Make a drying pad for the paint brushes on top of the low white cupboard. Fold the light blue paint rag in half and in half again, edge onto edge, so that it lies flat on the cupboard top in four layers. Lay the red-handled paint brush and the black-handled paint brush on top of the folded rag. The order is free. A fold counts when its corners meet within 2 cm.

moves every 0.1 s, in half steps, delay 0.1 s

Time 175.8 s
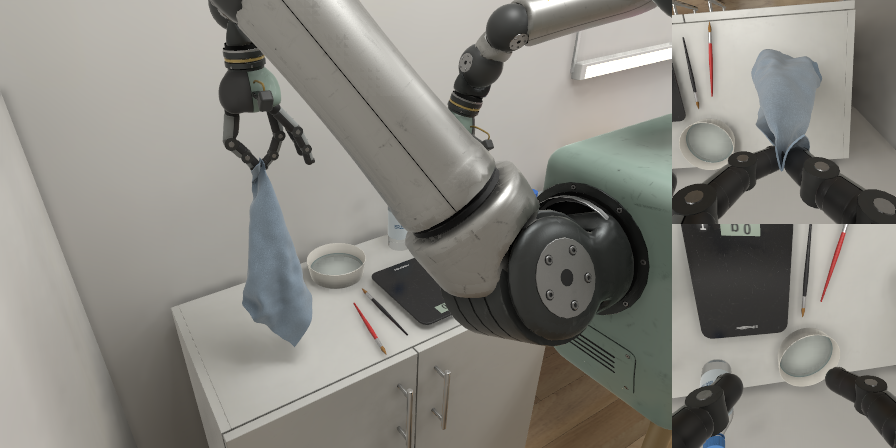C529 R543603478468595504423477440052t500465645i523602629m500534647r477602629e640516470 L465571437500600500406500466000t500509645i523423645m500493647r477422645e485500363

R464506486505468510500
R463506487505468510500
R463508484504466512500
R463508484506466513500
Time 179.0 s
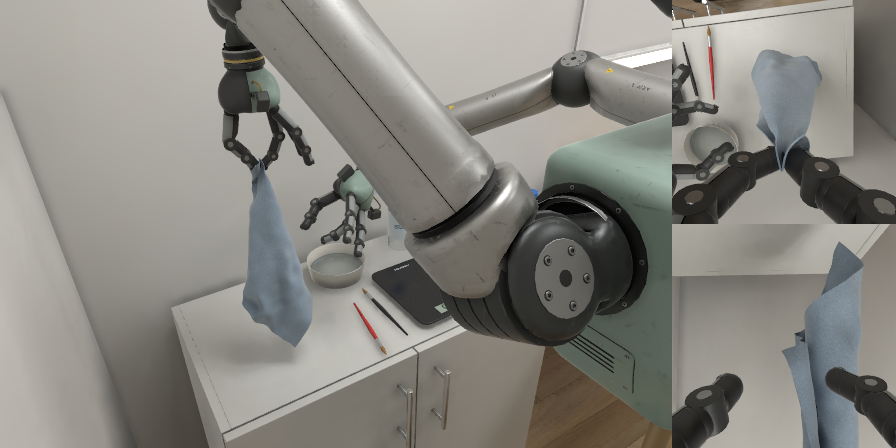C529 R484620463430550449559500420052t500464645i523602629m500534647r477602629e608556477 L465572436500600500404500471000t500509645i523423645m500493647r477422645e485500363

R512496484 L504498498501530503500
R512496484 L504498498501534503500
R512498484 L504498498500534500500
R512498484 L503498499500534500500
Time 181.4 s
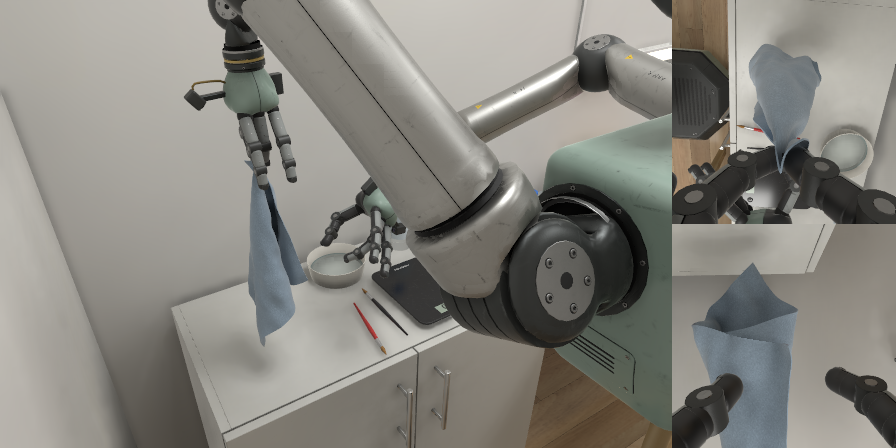C529 R495619445430550449559500419052t500464645i523602629m500534647r477602629e618550480 L465572436500600500452500588000t500509645i523423645m500493647r477422645e487498362

R504498498
hold
hold
hold
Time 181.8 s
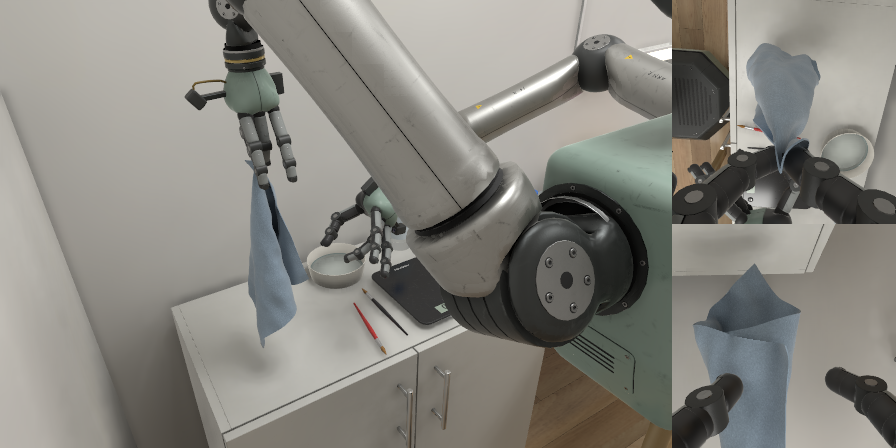C529 R495619445430550449559500419052t500464645i523602629m500534647r477602629e618550480 L465572436500600500452500588000t500509645i523423645m500493647r477422645e487498363

L504498498
hold
hold
hold
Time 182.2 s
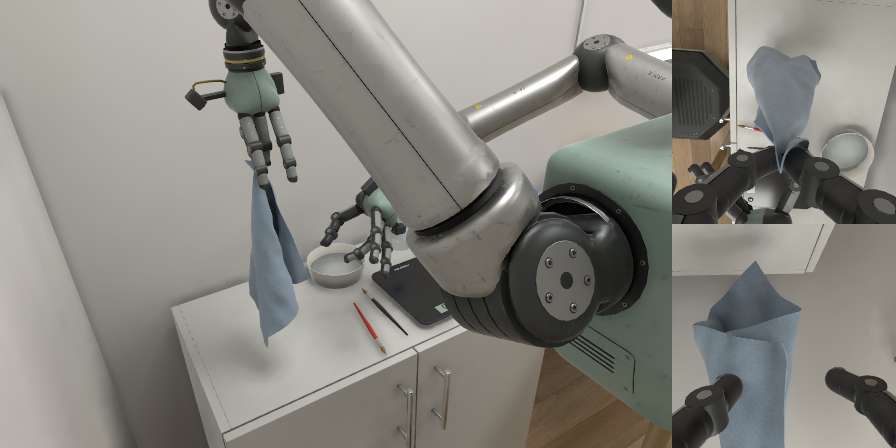C529 R495619445430550449559500419052t500464645i523602629m500534647r477602629e618550480 L465572436500600500452500588000t500509645i523423645m500493647r477422645e487498363

hold
L504498498
hold
hold
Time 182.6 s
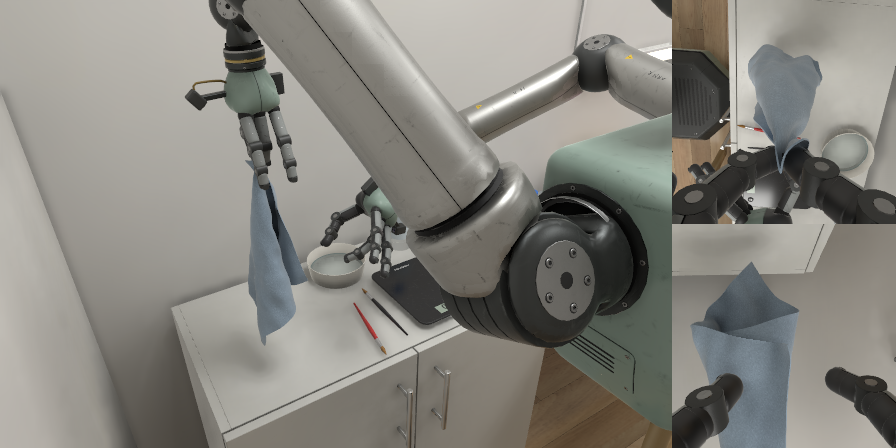C529 R495619445430550449559500419052t500464645i523602629m500534647r477602629e618550480 L465572436500600500452500588000t500509645i523423645m500493647r477422645e487498362

hold
hold
hold
hold
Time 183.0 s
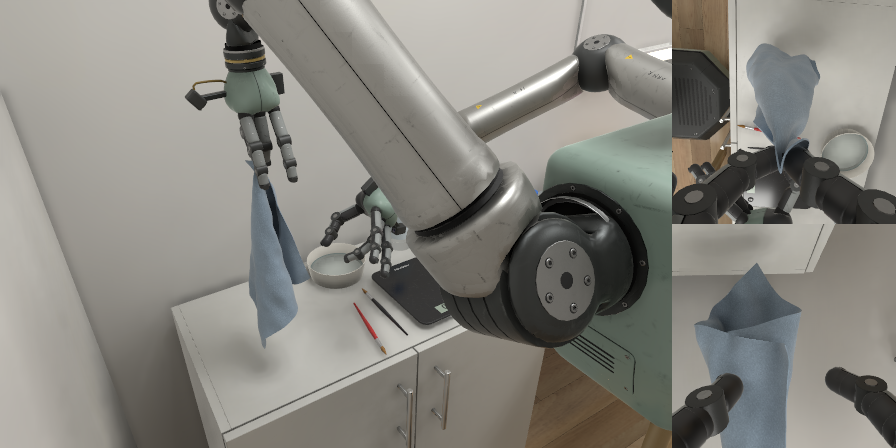C529 R495619445430550449559500419052t500464645i523602629m500534647r477602629e618550480 L465572436500600500452500588000t500509645i523423645m500493647r477422645e487498362

hold
hold
hold
hold
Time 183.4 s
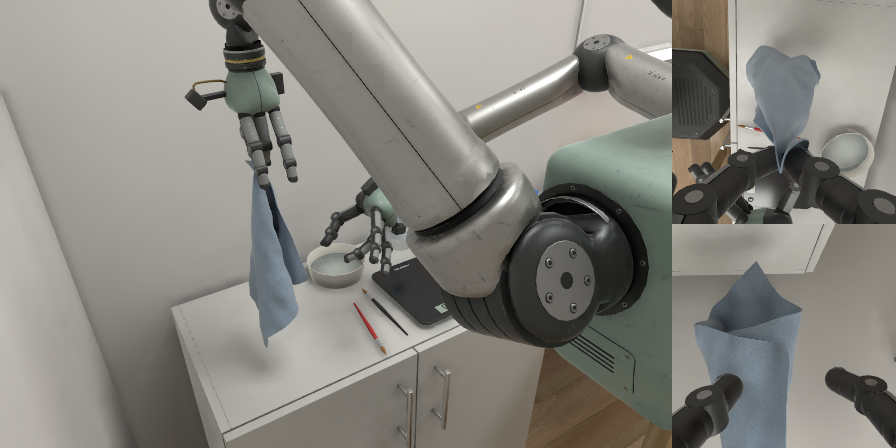C529 R495619445430550449559500419052t500464645i523602629m500534647r477602629e618550480 L465572436500600500452500588000t500509645i523423645m500493647r477422645e487498362

hold
hold
hold
hold
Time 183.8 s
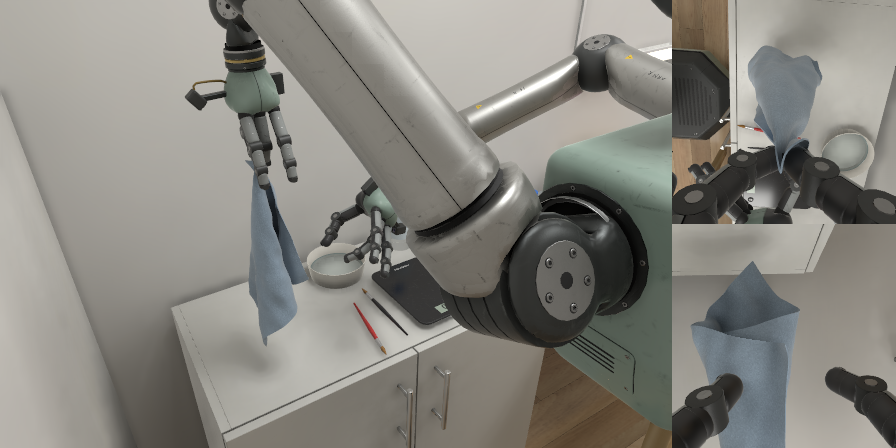C529 R495619445430550449559500419052t500464645i523602629m500534647r477602629e618550480 L465572436500600500452500588000t500509645i523423645m500493647r477422645e487498362

hold
R492502490500502500500t500502500m500498500
R482508480500506500500t500505500m500495500
R474510470500508500500m500495500
R469512467500510500500t500505500m500495500
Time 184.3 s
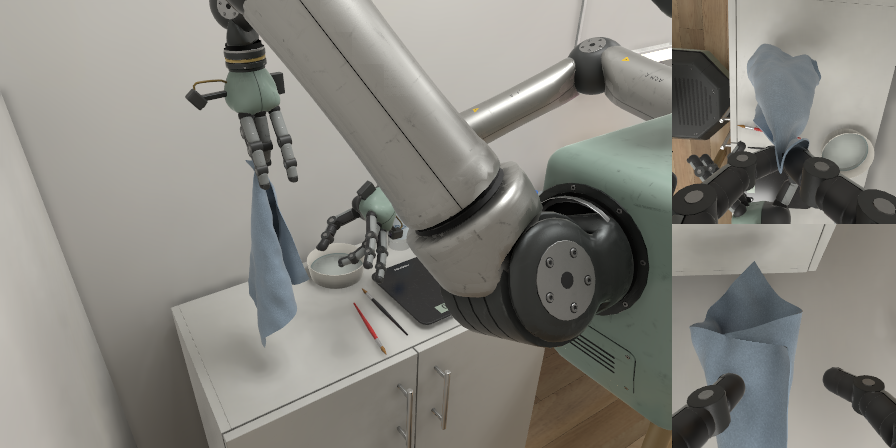C529 R492621442429550451557500418047t500467645i523602629m500532647r477602629e616551480 L465572436500600500452500588000t500509645i523423645m500493647r477422645e487498362

R467512466500508500500t500505500m500494500
R467512469502506501500t500506500m500494500
R470510477502504501500t500506500m500494500
R472508481t500506500m500494500e464510486
